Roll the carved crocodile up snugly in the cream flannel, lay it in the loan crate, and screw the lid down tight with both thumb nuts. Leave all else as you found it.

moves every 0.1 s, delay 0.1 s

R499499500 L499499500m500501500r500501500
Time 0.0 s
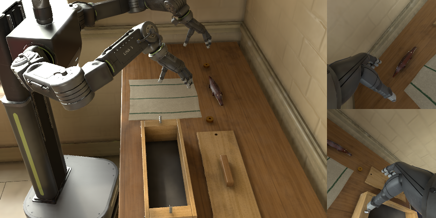C538 R507666499499600500599501487080t513490603i518589604m503589605r489590602l476588586e436634444 L533677586500600500401500512081t513510603i518411604m503410605r489410602l476412586e464653646

L501502497500499500500t500494501i500506501m500506500r500506500l500504502
Re501500501 L504506493500498500500t500490501i500510501m500511500r500511500l500508504e504495493
L508512489500497500500t500489503i500506502m500504501r500507500l500505503e507492489
Re501500501 L512517487500496500500t500498500i500501500m500501500r500501500l500498499e508491486
L514520484500495500500t500499500i500500499m500501500r500502500l501500500e510493483
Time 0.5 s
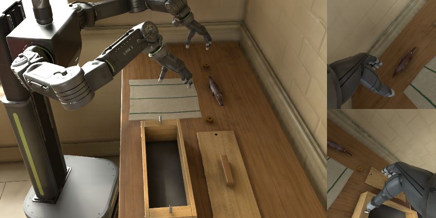C538 R508666499499600500599501487080t513490603i518589604m503589605r489590602l476588586e436633444 L536681583500600500400500509071t513501606i518417606m503417606r490419602l476417589e466652644

L515523483500494499500t500486500i500508500m500505499l501503501e512494479
L517524481500493499500t501472499i500515500m500509500e513492475
L519525480500493499500t500502499i500498499m500502500e513493472
L520525479500493499500t500505499i500499499m500501500e514498469
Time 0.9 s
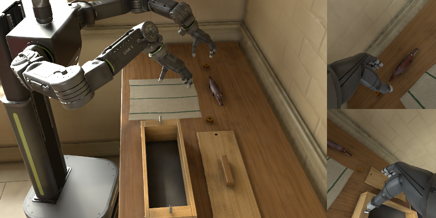C538 R507666499499600500599501487080t513490603i518589604m503589605r489590602l476588586e436634444 L541689577499600500400499502045t513484606i518428606m503424605r490421602l478423591e470649637

L520525478500493499500t499516499i500493499m500497500
L519525478500493499500l499497499
L518526479500493499500
L516525480500493499500
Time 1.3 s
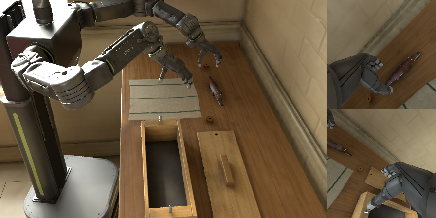C538 R508666499499600500599501487080t513490603i518589604m503589605r489590602l476588586e436633444 L547696571499600500400499495064t512498605i518422606m503422605r490421602l477422590e474651626

L515524481500494499500
L513521483500494499500
L512518486500495499500
L508513490
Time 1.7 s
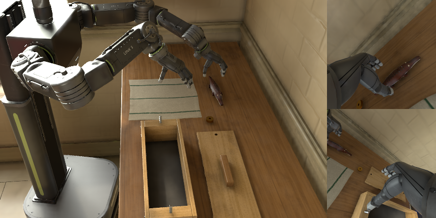C538 R508666499499600500599501487080t513490603i518589604m503589605r489590602l476588586e436633444 L553704565500600500401500489065t512499605i518421605m503422605r490421602l477420590e476655616

L504508494500498500500
L501503498
hold
hold
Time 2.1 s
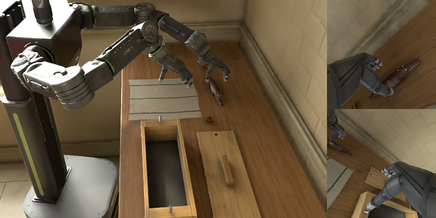C538 R508666499499600500599501487080t513490603i518589604m503589605r489590602l476588586e436633444 L555706563500600500401500486065t512500605i518421605m503422605r490421602l477420590e477656613

hold
hold
hold
L498499501
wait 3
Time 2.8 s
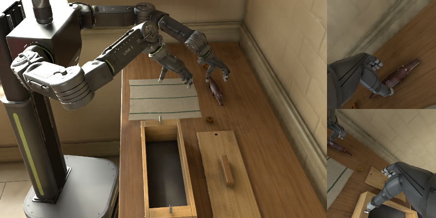C538 R508666499499600500599501487080t513490603i518589604m503589605r489590602l476588586e436633444 L554706563500600500401500486065t512500605i518421605m503422605r490421602l477420590e477656613

L498502501
L499507502
L499512502
L499515502
L499517501
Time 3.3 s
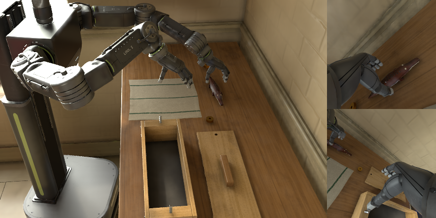C538 R508666499499600500599501487080t513490603i518589604m503589605r489590602l476588586e436633444 L554709563500600500401500486065t512500605i518421605m503422605r490421602l477420590e477658614

L499519501
L499519501
L499518501499500499500
L499516501e500506497
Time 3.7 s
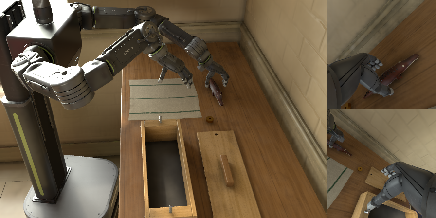C538 R508666499499600500599501487080t513490603i518589604m503589605r489590602l476588586e436633444 L555716564500600500401500486065t512500605i518421605m503422605r490421602l477420590e477661613

L499513501
L499507500
hold
hold
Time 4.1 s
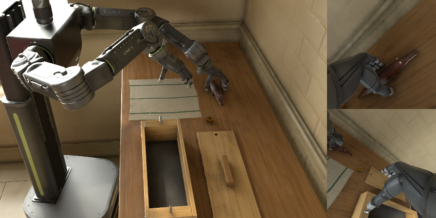C538 R508666499499600500599501487080t513490603i518589604m503589605r489590602l476588586e436633444 L555719564500600500401500486065t512500605i518421605m503422605r490421602l477420590e476662613

hold
Lt500498500i500502500m500503500r500503500l500502501
Lt500495500i500504500m500505500r500505500l500504502
Li500504500m500505500r500505500l500504502
Lt500496500i500504500m500505500r500505500l500504501
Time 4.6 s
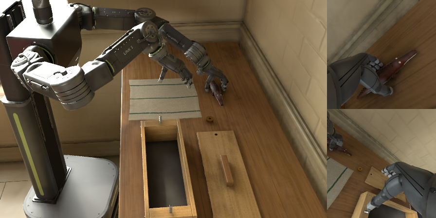C538 R508666499499600500599501487080t513490603i518589604m503589605r489590602l476588586e436633444 L555719563500600500401500486058t512496605i518425605m503426605r490425602l477423591e476662613

Lt500496500i500504500m500505500r500505500l500505501
Lt500496500i500504500m500505500r500505500l500504500
Lt500496500i500504500m500505500r500505500l500501499
Lt500496500i500504500m500505500r500505500l499499499
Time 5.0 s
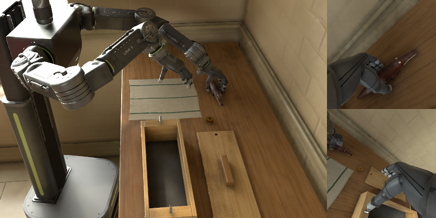C538 R508666499499600500599501487080t513490603i518589604m503589605r489590602l476588586e436633444 L555719563500600500401500486048t512491605i518430605m503431605r490431602l478432593e476662613

Lt500496500i500505500m500505500r500505500l499498498
Lt500496500i500505500m500505500r500505500
Lt500501500i500505500m500500499r500505500
Li500505500m500499500r500499500l500502499
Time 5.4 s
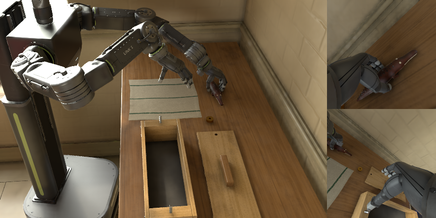C538 R508666499499600500599501487080t513490603i518589604m503589605r489590602l476588586e436633444 L555719563500600500401500486044t513491605i518435606m503435605r490437602l477430592e477662613

Lt500495500i500501500m500502500r500501500l500508500
Lt501487499i500503500m500504500l500508500
Lt501481498i500506499m500505499r500502500
hold
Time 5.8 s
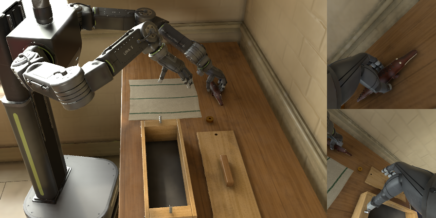C538 R507666499499600500599501487080t513490603i518589604m503589605r489590602l476588586e436633444 L555719563500600500401500486041t513489605i518435606m503435606r490436602l477438592e476662613

Li500509498m500506498r500503499l500502500
L499496501t500484497
L499488500
L498480500501500500500t500483497m500506499
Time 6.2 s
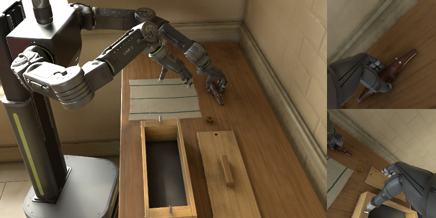C538 R508666499499600500599501487080t513490603i518589604m503589605r489590602l476588586e436633444 L555718563500600500401500486041t513489605i518436605m503436605r489437602l477440592e477662613

L498475498
L497475496
L496478494
L492483492500501500500
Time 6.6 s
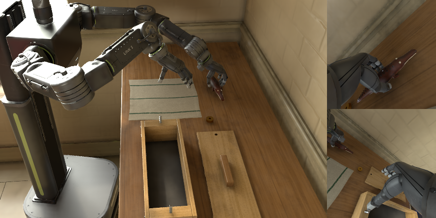C538 R507666499499600500599501487080t513490603i518589604m503589605r489590602l476588586e436633444 L554711562500600500401500486041t513489605i518436605m503436605r489436602l477440592e477658613

L488486491500502500500
L484487488
L479488484500503500500
L475489480500503500500
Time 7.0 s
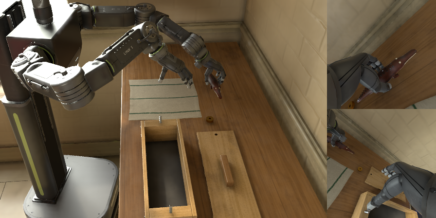C538 R508666499499600500599501487080t513490603i518589604m503589605r489590602l476588586e436633444 L550707559501600501401501488041t513489605i518436605m503436605r489436602l477440592e477656614

L473490477500504501500e500492499
L470490475500505501500e500488497
L467492473500505501500e501481493
L466494472500505500500e500477492
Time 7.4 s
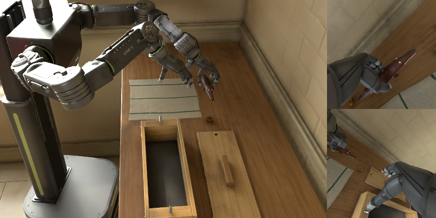C538 R508666499499600500599501487080t513490603i518589604m503589605r489590602l476588586e436633444 L540704549500600501400500494041t513489605i518436605m503436605r489437602l477440592e477653614

L467497473500505500500e500481490
L469499474500505500500t499483497e500485489
L471499476500505501500e500485488
L477499482e500486489
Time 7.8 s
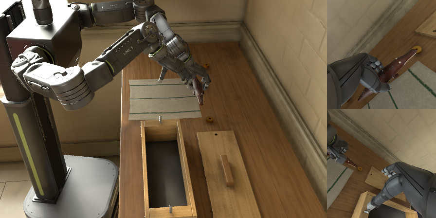C538 R508666499499600500599501487080t513490603i518589604m503589605r489590602l476588586e436633444 L531704542501600501400501498041t513489604i518436605m503436605r489436602l477440592e477647611

L485499489
hold
hold
hold
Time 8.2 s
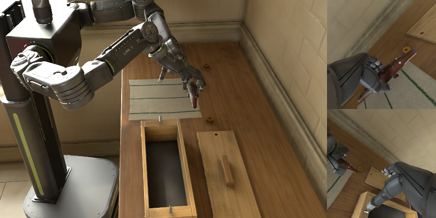C538 R508666499499600500599501487080t513490603i518589604m503589605r489590602l476588586e436633444 L528704539500600501400500500041t512489604i518436605m503436605r489436602l477440592e477644609

hold
B497498505
B488493519
B476486537
B468481551
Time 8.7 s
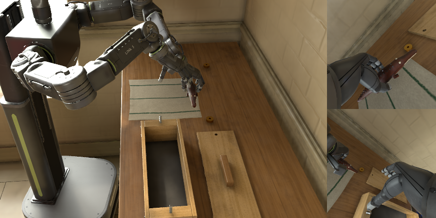C538 R506667504499600500600501492080t513490603i518589604m503589605r489590602l476588586e437633445 L524704545499600500400499495041t512489604i518436605m503436605r489436602l477440592e469644612

B464478557
B467480553
L501501500 B475485540
B488492520
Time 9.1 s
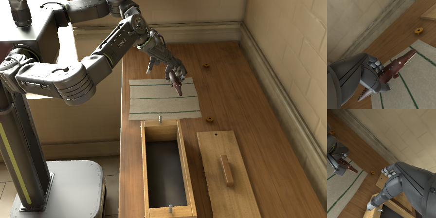C538 R496666516500600500600500507080t513490603i518589604m503589605r489590602l476588586e438633448 L508703560500600501402500480041t512489604i518436605m503436605r489436602l477440592e445644618

hold
hold
hold
hold
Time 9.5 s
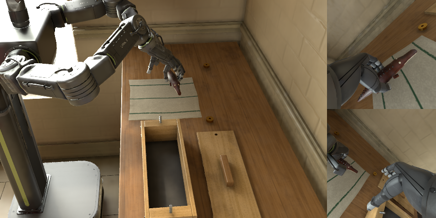C538 R498667517499600500600501508080t513490603i518589604m503589605r489590602l476588586e439633448 L509704561499600500402499479041t512489604i518436605m503436605r489436602l477440592e444644619

hold
hold
hold
hold
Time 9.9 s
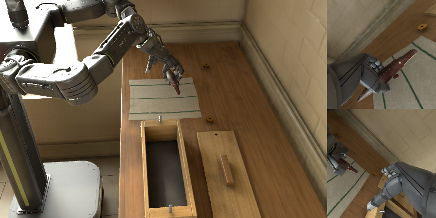C538 R497666517499600500600501508080t513490603i518589604m503589605r489590602l476588586e438633448 L508703561500600501402500479041t512489604i518436605m503436605r489436602l477440592e444644619

hold
hold
L491499497500502500500
L485500493500503500500
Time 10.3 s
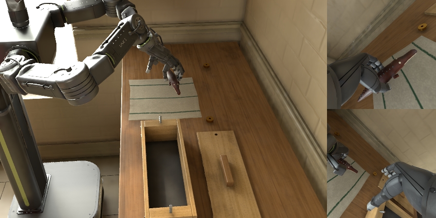C538 R497666517499600500600501508080t513490603i518589604m503589605r489590602l476588586e438633448 L507704560500600501402500480041t512489604i518436605m503436605r489436602l477440592e444644619

L477501489500505500500e498493502
L472502487500506500500e498487500
L469504486500506500500e498488500
L467506485499506500500e499493500
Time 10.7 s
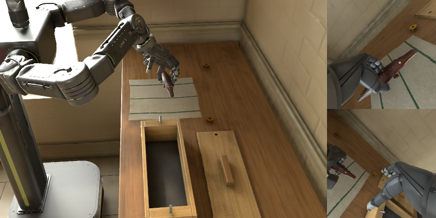C538 R497666517499600500600501508080t513490603i518589604m503589605r489590602l476588586e438633448 L498705556500600500401500486041t512489604i518436605m503436605r489436602l477440592e443641619

L469509487499506500500
L471511489500505500500
L474513492500504500500
L477514493500504500500
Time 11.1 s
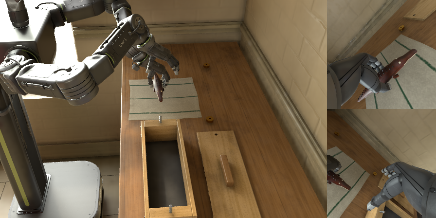C538 R497666517499600500600501508080t513490603i518589604m503589605r489590602l476588586e438633448 L491708553501600500400501491041t512489604i518436605m503436605r489436602l477440592e443641620

L481515495
L485517497
L489518499
L493518500
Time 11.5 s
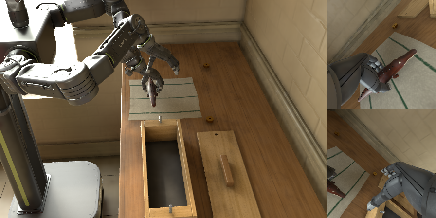C538 R497666517499600500600501508080t513490603i518589604m503589605r489590602l476588586e438633448 L485714551501600500400501494041t512489604i518436605m503436605r489436602l477440592e443644620

L495513501500501500500
hold
hold
hold
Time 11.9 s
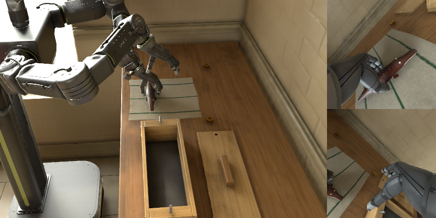C538 R497666517499600500600501508080t513490603i518589604m503589605r489590602l476588586e438633448 L484717551501600500400501495041t512489604i518436605m503436605r489436602l477440592e444646620

hold
L499500500
L499501500
L499502500
L499503501e501499497
L499503501
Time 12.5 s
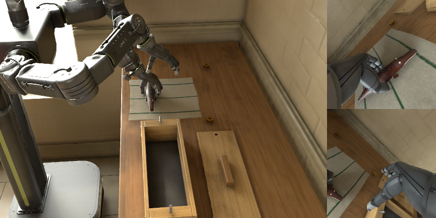C538 R497666517499600500600501508080t513490603i518589604m503589605r489590602l476588586e438633448 L484718551500600500400501495041t512489604i518436605m503436605r489436602l477440592e444647619

L499503501
L498503501
L499503501
L499502501
